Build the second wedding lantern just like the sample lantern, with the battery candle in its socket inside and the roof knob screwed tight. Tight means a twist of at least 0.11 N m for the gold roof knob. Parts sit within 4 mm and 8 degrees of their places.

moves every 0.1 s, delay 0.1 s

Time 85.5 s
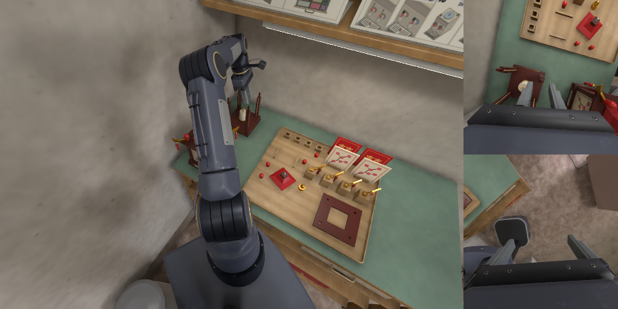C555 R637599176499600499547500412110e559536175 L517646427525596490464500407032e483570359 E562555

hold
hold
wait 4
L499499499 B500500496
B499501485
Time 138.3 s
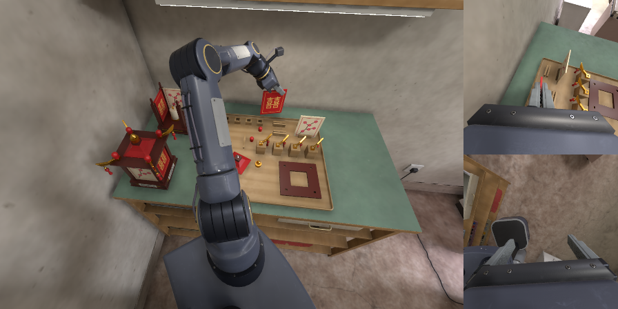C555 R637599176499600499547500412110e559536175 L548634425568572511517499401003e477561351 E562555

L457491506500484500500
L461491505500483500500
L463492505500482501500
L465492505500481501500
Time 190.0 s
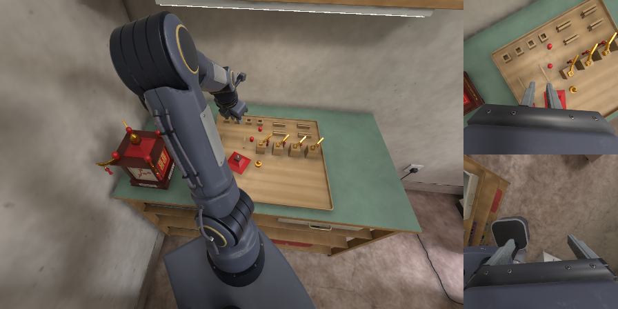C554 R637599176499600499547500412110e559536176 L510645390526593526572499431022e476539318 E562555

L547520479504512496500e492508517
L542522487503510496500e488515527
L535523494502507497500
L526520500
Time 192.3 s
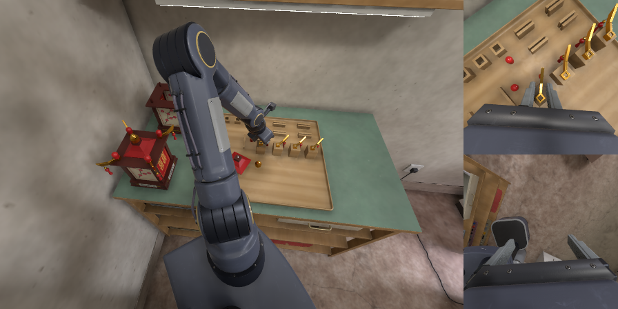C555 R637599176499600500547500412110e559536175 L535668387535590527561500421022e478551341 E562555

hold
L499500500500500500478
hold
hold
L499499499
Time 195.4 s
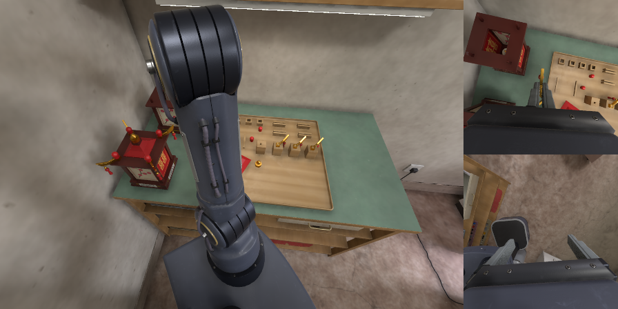C554 R637599176499600500547500412110e559536176 L463623399499590543600499503005e489534309 E562555

L457491515500481500500
L457493516500481500500
L458495518501481501500
L460496519501481501500
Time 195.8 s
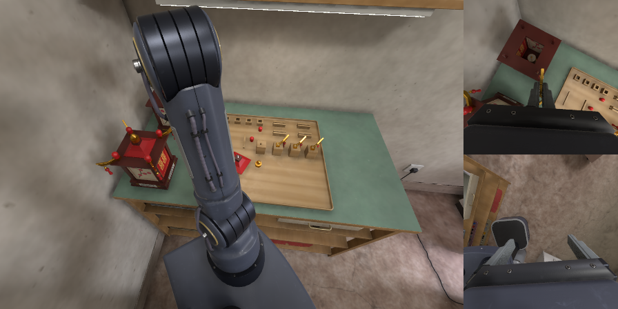C554 R637599176499600500547500412110e559536176 L446620405488590541595499530005e482536315 E562555

L460497523500483500500
L460499527500485500500
L462500536500487500500
L466500544501490501500
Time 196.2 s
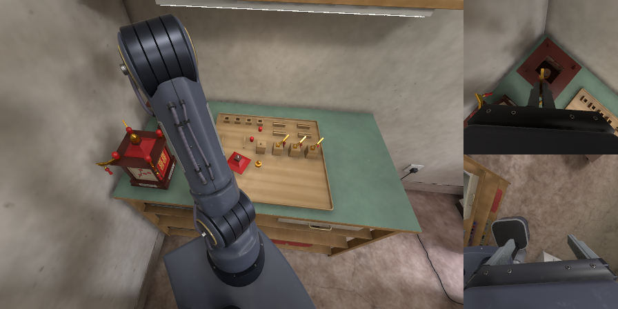C554 R637599176499600500547500412110e559536176 L427619416477590536584500554005e469545328 E562555

L473500549501493501500
L480501550501496501500
L486504547501498500500
L489508543
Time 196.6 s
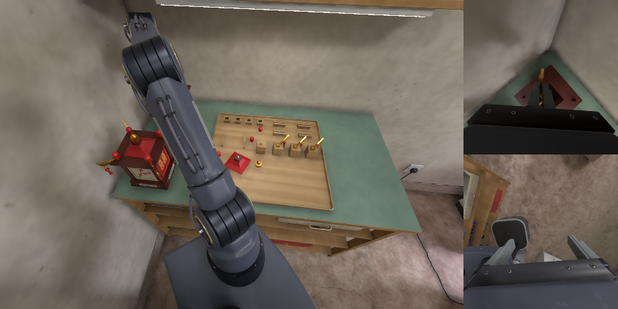C555 R637599176499600500547500412110e559536175 L418619433474590534579500562005e462558341 E562555

L493514533
L497524521
L498527511
L499521503
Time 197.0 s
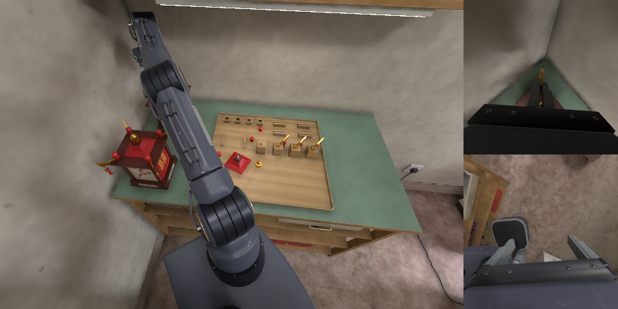C555 R637599176499600500547500412110e559536175 L415626447474590534578499562005e460576355 E562555

L500512500
hold
L500499498500500500500
hold
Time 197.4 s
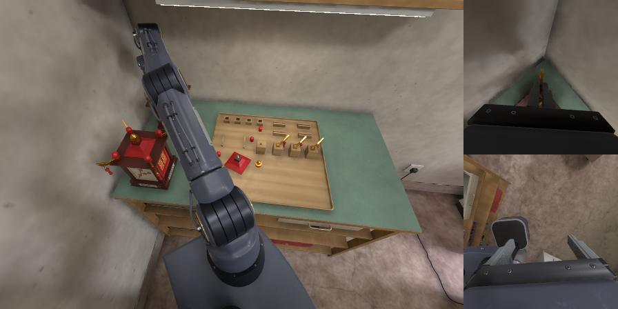C555 R637599176499600499547500412110e559536175 L414633449473590535578499562005e459578356 E562555

hold
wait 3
L501498500
hold
hold
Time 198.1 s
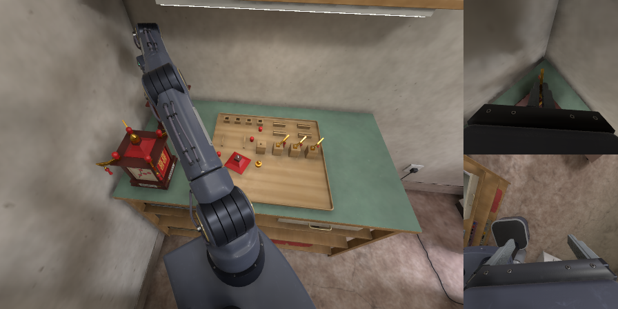C555 R637599176499600499547500412110e559536175 L414633448473590535578499562005e459578356 E562555

hold
L501500499501500501500e497497497
L501500498501500502500
L500500498501500502500
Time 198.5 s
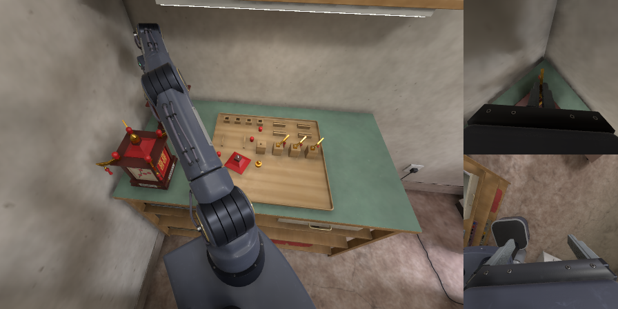C555 R637599176499600499547500412110e559536175 L415633448472589535578500562005e459577355 E562555

L500501499
L500503499
L500503499
L500503499
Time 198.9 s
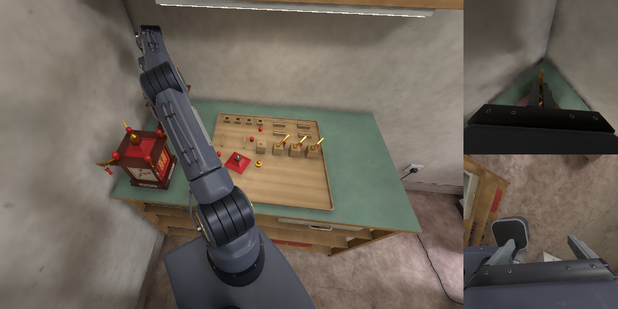C555 R637599176499600499547500412110e559536175 L415634448472589535578500562005e459577355 E562555

L500504499
L500504499
L500503499
L500502499
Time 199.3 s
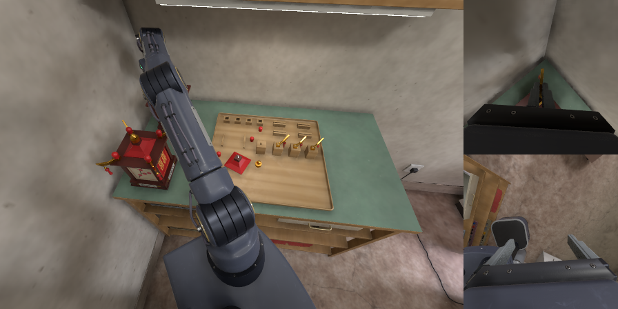C555 R637599176499600499547500412110e559536175 L415636449472589535578500562005e459577355 E562555

hold
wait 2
L500501499
L500504499
L500505499
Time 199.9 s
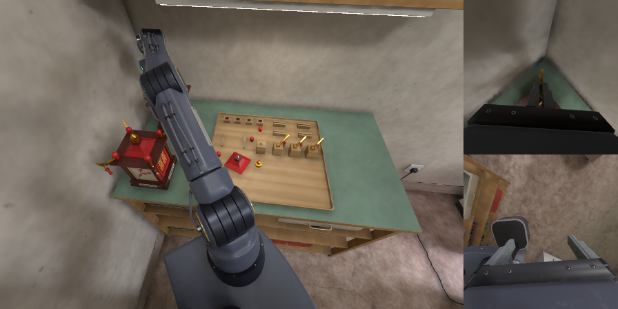C555 R637599176499600499547500412110e559536175 L415636449472589535578500562005e459577355 E562555

L500504499
L500502499
L500501499
hold
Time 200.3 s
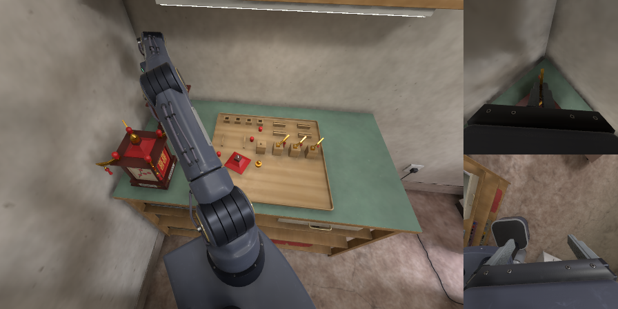C555 R637599176499600499547500412110e559536175 L415639449471589535578500562005e459577355 E562555

hold
L500499499
hold
hold
L500499499500500500517
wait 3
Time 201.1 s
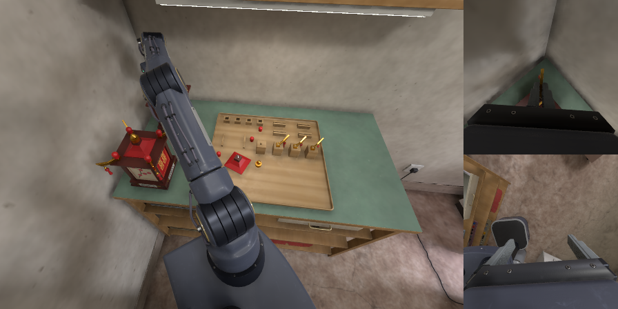C555 R637599176499600499547500412110e559536175 L415639449472589535578501562006e459578355 E562555

hold
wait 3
L501491498
L502484496
L505476493501502500500
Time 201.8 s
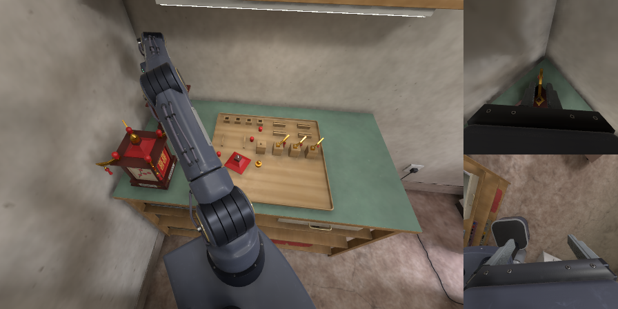C555 R637599176499600499547500412110e559536175 L415638448472589535578501562022e459577355 E562555

L509476488500504499500
L521478477499508499500
L534484465498513498500
L541492461499516499500
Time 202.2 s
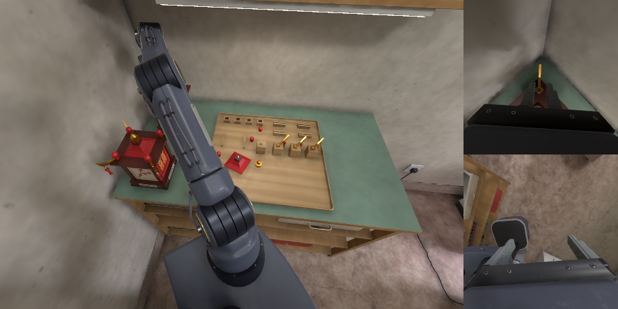C555 R637599176499600499547500412110e559536175 L419629444474589537582500557022e460567349 E562555

L541498462500518499500
L542503463500519500500
L541503464499519500500
L544504464499519499500
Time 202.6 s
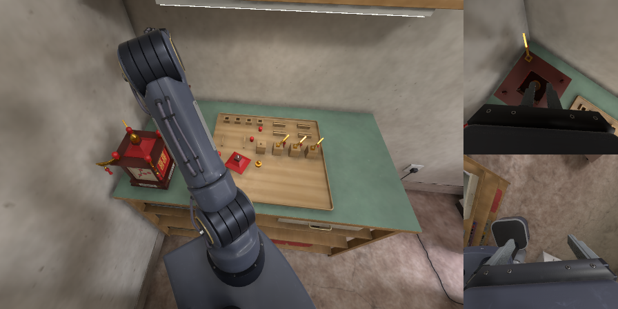C554 R637599176499600499547500412110e559536175 L436628429484590542593500536022e466550333 E562555

L544505465499519499500
L545506468500519499500
L545506472500519500500
L546507474499518500500
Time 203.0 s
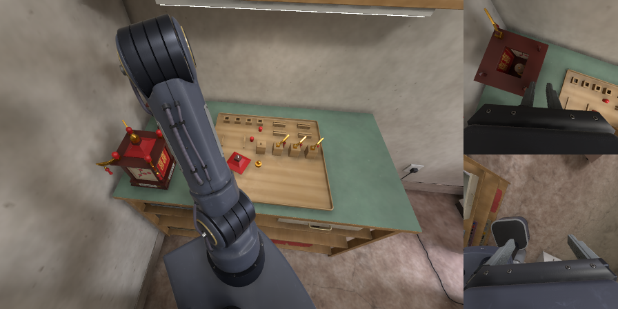C554 R637599176499600499547500412110e559536176 L454630415496590544600500509022e474541322 E562555

L546508476499518500500
L548510477500519499500
L548511478500519499500
L550512479499519499500
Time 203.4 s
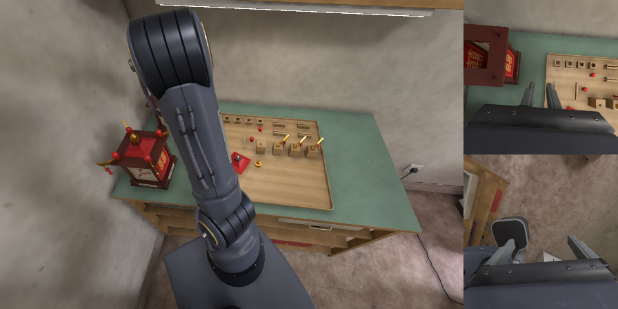C554 R637599176499600499547500412110e559536176 L473633405507590543599500483022e481537316 E562555

L548512481500518500500
L549514480500519500500
L548515481500519500500
L550515481499519500500
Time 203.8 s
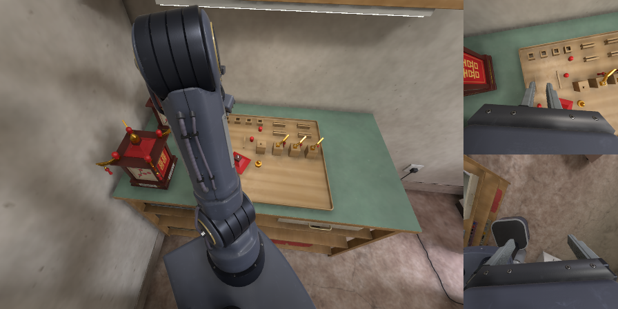C554 R637599176499600500547500412110e559536176 L497640396520590539589500454022e483536314 E562555

L551515482499519499500
L552514483500518499500
L551514484500517499500
L552512484500514500500
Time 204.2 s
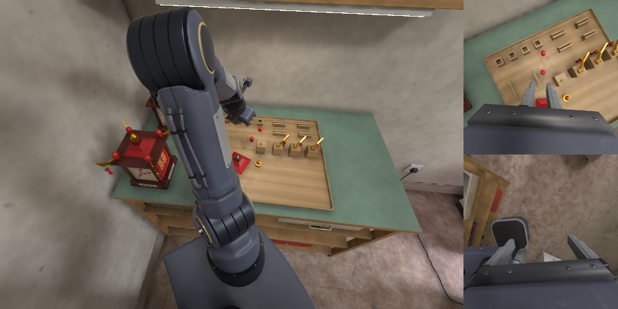C554 R637599176499600500547500412110e559536176 L515645390528590533576500435022e480537318 E562555

L553511484500510500500
L553511485501508500500
L549515488501507499500
L541524496
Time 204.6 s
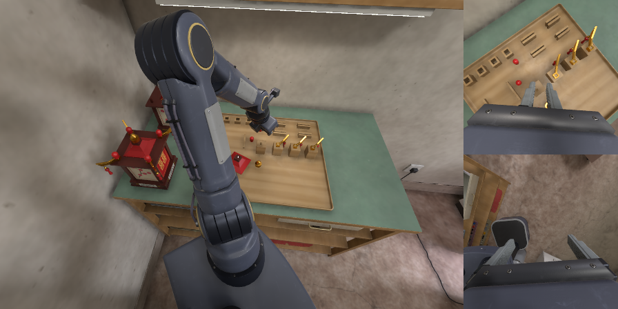C554 R637599176499600500547500412110e559536176 L537650384533590528564500423022e480542327 E562555

L533532503500502500500
L523530505e523518530
L513523505e518514521
L505515504
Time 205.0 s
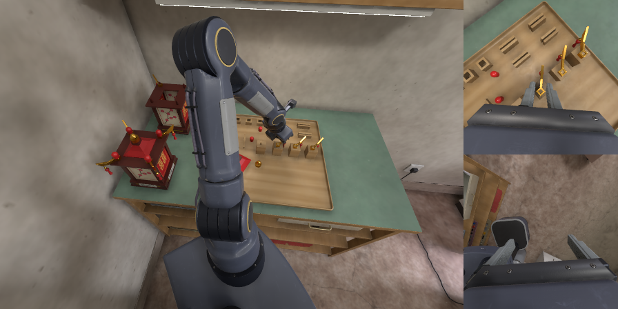C555 R637599176499600499547500412110e559536175 L552663384534590527561500421022e490550343 E562555

L503510503
L501506502
L501503502
hold
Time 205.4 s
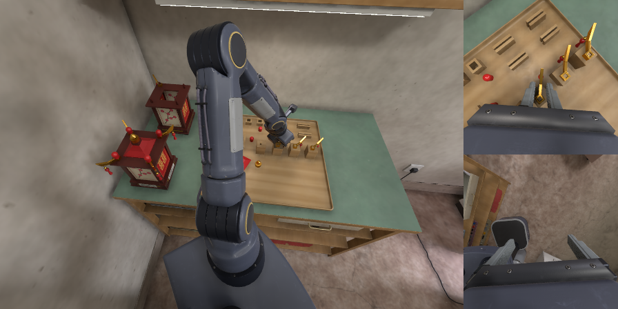C555 R637599176499600500547500412110e559536175 L553667385535590527561500421022e493552345 E562555

hold
hold
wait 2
L498500499
hold
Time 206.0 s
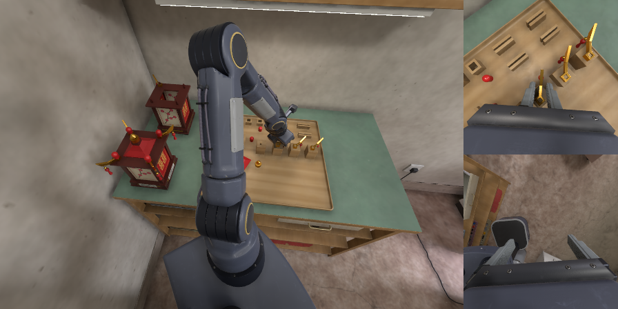C555 R637599176499600500547500412110e559536175 L553668386535590527561500421022e493552345 E562555

hold
hold
L499499500500500500478
hold
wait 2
